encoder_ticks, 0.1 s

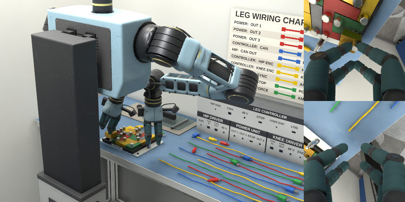R joints 56 35 -105 136 -134 88 59, 210 -71 101, 0 1 -100, -69 -73 -1, 20, tips 19 -18 131, 19 18 131, -19 18 131, -19 -18 131. L joints 62 37 -114 130 -128 94 -56, 214 162 70, -5 32 -95, -94 -35 -7, 5, tips 19 11 130, 19 -10 131, -19 -5 129, -19 5 129. Torso joints 854. Base. Camera -854 -944 787, 72 59 -37, 64 -77 1
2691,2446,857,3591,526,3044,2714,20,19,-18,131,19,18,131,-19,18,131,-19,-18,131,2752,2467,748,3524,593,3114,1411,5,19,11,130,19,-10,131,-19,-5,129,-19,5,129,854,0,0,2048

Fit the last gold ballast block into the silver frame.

2691,2447,856,3591,526,3043,2714,20,19,-18,131,19,18,132,-19,17,131,-19,-17,131,2748,2464,745,3515,588,3108,1408,0,19,-10,119,19,22,109,-19,23,109,-19,-23,110,854,0,0,2048
